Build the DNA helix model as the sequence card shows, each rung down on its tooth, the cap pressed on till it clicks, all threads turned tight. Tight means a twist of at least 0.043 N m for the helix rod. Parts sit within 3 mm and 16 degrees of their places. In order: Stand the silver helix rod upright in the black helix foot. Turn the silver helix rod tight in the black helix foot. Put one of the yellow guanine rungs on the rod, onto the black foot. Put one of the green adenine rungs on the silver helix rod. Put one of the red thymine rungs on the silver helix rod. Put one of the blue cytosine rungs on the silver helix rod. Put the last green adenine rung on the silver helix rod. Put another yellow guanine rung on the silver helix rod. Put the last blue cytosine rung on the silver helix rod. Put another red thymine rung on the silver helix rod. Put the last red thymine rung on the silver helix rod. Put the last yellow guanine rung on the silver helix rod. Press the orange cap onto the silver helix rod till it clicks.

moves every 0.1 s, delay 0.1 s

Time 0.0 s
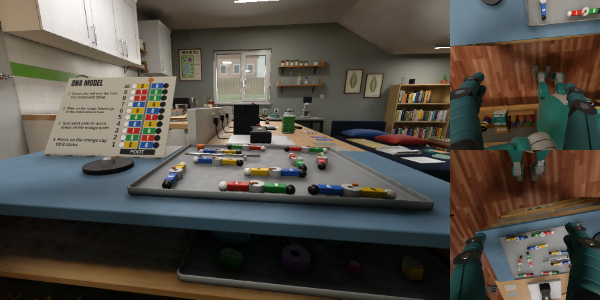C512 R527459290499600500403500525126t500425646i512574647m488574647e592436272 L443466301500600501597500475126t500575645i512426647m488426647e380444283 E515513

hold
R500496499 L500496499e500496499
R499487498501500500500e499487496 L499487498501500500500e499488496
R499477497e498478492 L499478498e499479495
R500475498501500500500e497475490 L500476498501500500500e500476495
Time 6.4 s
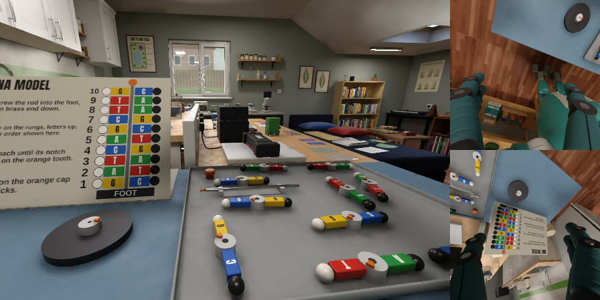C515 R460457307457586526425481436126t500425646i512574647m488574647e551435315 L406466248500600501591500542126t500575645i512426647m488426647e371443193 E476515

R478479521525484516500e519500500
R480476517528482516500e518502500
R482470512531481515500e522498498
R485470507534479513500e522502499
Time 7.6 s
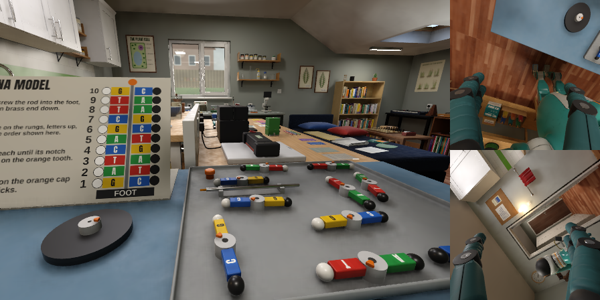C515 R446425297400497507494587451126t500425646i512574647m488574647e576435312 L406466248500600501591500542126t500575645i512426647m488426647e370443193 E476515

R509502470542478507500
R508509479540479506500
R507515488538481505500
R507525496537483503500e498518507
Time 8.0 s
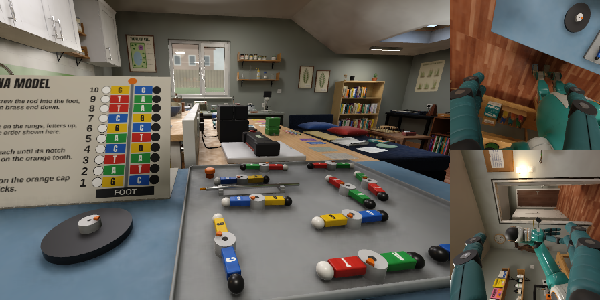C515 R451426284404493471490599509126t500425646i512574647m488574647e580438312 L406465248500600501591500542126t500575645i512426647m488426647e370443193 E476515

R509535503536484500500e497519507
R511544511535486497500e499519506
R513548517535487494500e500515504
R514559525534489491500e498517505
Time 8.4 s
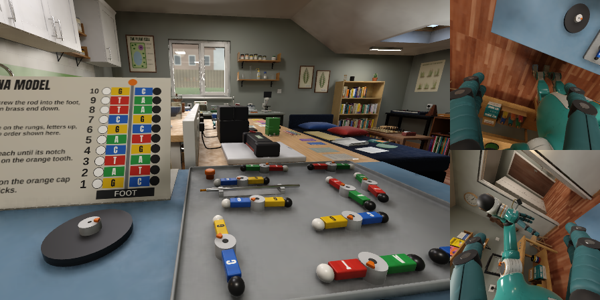C515 R455443286413515452483581556126t500425646i512574647m488574647e580446314 L406466247500600501591500542126t500575645i512426647m488426647e371442192 E476515

R517558531533490489500e499515504
R521562537531491486500e500514503
R525559541528492484500e501512502
R529557544526494482500e500512502
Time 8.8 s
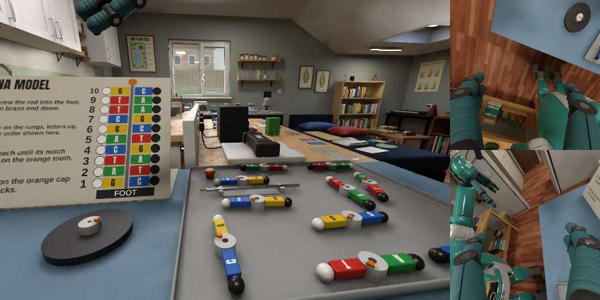C515 R463470300426550456483549585126t500425646i512574647m488574647e580454316 L406466248500600501591500542126t500575645i512426647m488426647e371442192 E476515

R533554545523495480500e500513502
R536549546521495480500e500511502
R538544544518496480500e500510501
R539540541516498479500e500511501
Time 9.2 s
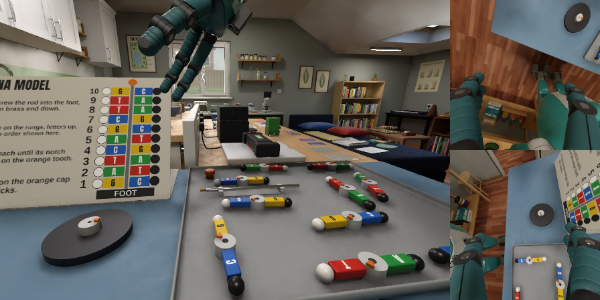C515 R478493321447580473485523596126t500425646i512574647m488574647e581459317 L406466248500600501591500542126t500575645i512426647m488426647e371442192 E476515

R539531537514499480500e500508501
R539529534511499481500e500510501
R538523531510499482500e501509500
R534517526508500484500e500506500
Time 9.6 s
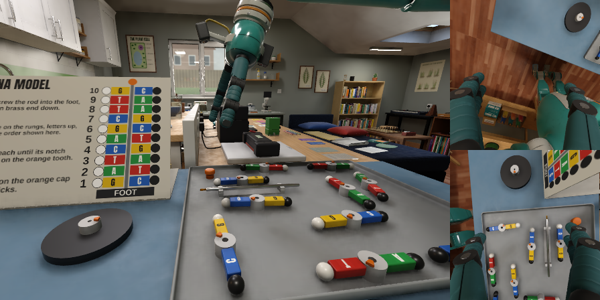C515 R496507337472595488488508599126t500425646i512574647m488574647e581464318 L406465248500600501591500542126t500575645i512426647m488426647e371443192 E476515

R531516520506501486500e499506501
R527512517505501487500e500506500
R524508514504500489500e500504500
R519506510503500492500e500503500
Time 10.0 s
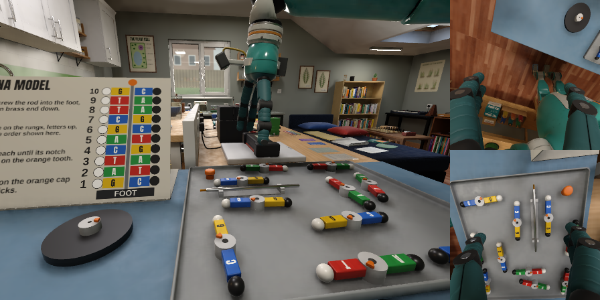C515 R509514346492600497489502599126t500425646i512574647m488574647e582467317 L406466248500600501591500542126t500575645i512426647m488426647e371443192 E476515

R514505508502501494500e501503500
R508501505501501496500e499501501
R504501502
hold
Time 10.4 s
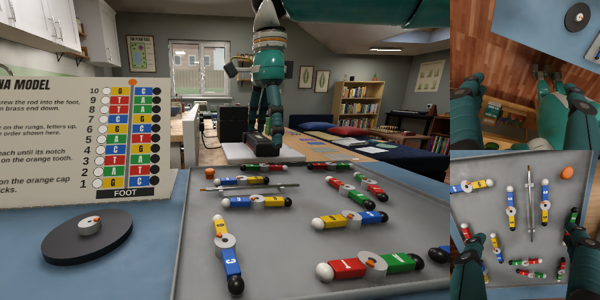C515 R515516349500600499490501599126t500425646i512574647m488574647e582468317 L406466248500600501591500542126t500575645i512426647m488426647e371443192 E476515

hold
hold
Rt500501500i500499500m500499500
R499502500t500509500i500491500m500491500
R499503500t500512500i500488500m500488500
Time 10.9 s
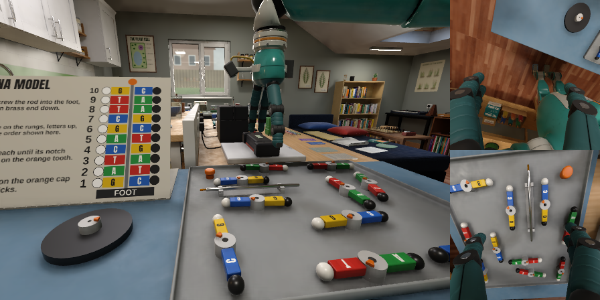C515 R515515350500600500490500599126t500425646i512574647m488574647e582468317 L406465248500600501591500542126t500575645i512426647m488426647e371442192 E476515

R500506501t500511500i500489500m500489500
R500508502t500508499i500490499m500490499
R500511503t500507500i500489500m500489500
R500514503t500506500i500489500m500489500
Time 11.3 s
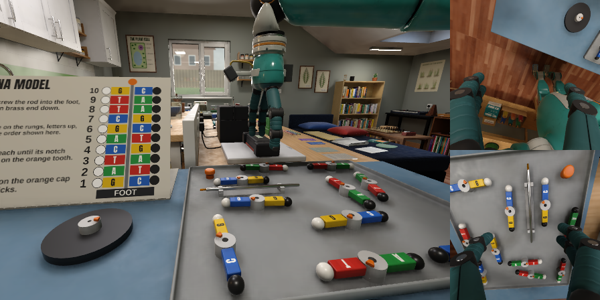C515 R515517350500600500490500599104t500438646i512560647m488560647e582469318 L406465248500600501591500542126t500575645i512426647m488426647e371442192 E476515

R500517504501499499500t500506500i500488500m500488500
R500519505t500507500i500489500m500489500
R499520505t500508500i500489500m500489500
R499520505t500508500i500488500m500488500
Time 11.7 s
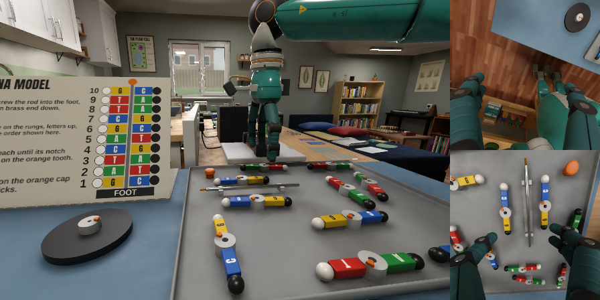C515 R514524352501600500489500599083t500446646i512546647m488546647e581472318 L406465248500600501591500542126t500575645i512426647m488426647e371442192 E476515

R500518505t500509500i500488500m500488500
R500516504t500509500i500488500m500488500
R500512503t500509500i500488500m500488500
R500509502t500510500i500489500m500489500
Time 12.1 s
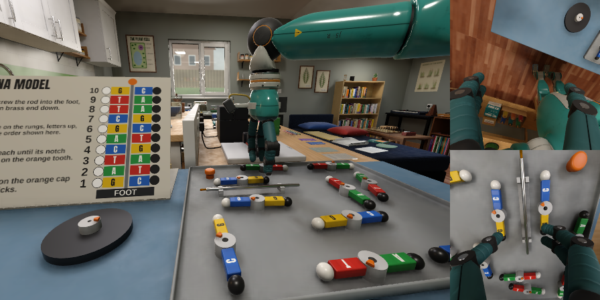C515 R514532354501600500489500599059t500456646i512533647m488533647e580476318 L406465248500600501591500542126t500575645i512426647m488426647e371442192 E476515

R500506501t500512500i500494500m500494500
R500504500t500512500i500496500m500496500
Rt500512500
Rt500506498i500494498m500494498
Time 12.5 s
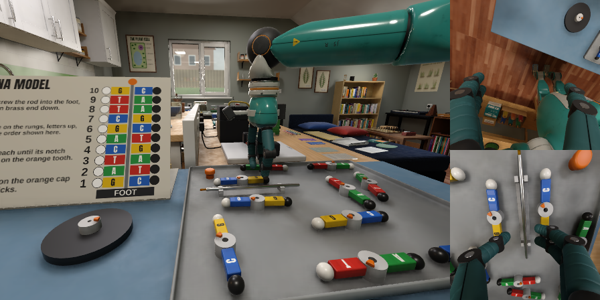C515 R514535354500600500489500599037t500469646i512523647m488523647e580477318 L406465248500600501591500542126t500575645i512426647m488426647e371442192 E476515

R500500501t500503500i500499500m500499500
Rt500502500
R499501500t500503501i500500501m500500501
R499504500t500502500i500498500m500498500
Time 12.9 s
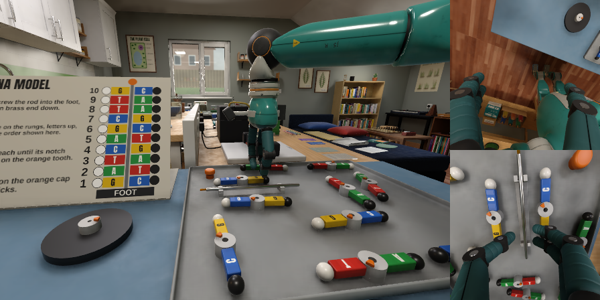C515 R514535355500600500489500599028t500475645i512521646m488521646e580477318 L406465248500600501591500542126t500575645i512426647m488426647e371442192 E476515

R498510500t500506498i500494498m500494498
R498518500t500501500i500499500m500499500
R497524500i500501500m500501500
R498521500t500499501
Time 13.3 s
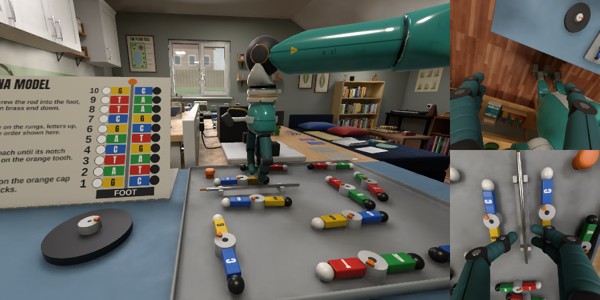C515 R513540355500600500489500599020t500480645i512517646m488517646e579479318 L406465248500600501591500542126t500575645i512426647m488426647e371442192 E476515

R499514500
R500506501500500501500
hold
hold
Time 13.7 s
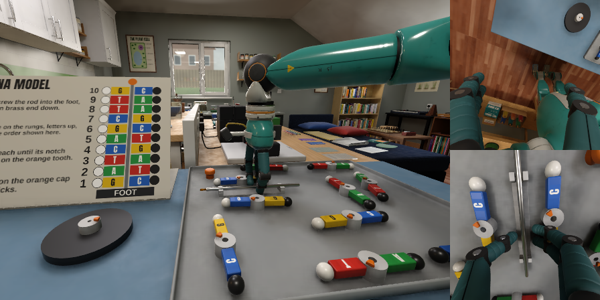C515 R513546355500600500489500599023t500479646i512519646m488520646e578482318 L406465248500600501591500542126t500575645i512426647m488426647e371442192 E476515

hold
Rt500505500i500496500m500496500
hold
Rt500505500i500496500m500496500
Rt500505500i500496500m500495500
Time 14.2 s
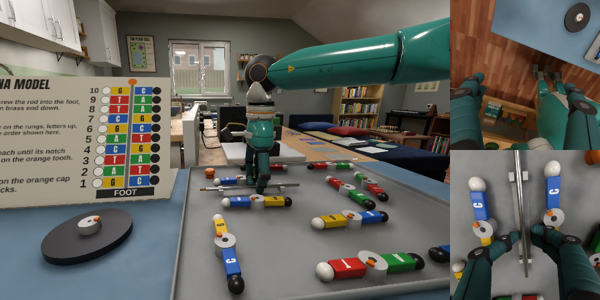C515 R513546355500600500489500599018t500482646i512517646m488517646e578482318 L406465248500600501591500542126t500575645i512426647m488426647e371442192 E476515

Rt500505500i500496500
Rt500505500i500496500m500495500
Rt500505500i500495500m500495500
Rt500505500i500496500m500495500
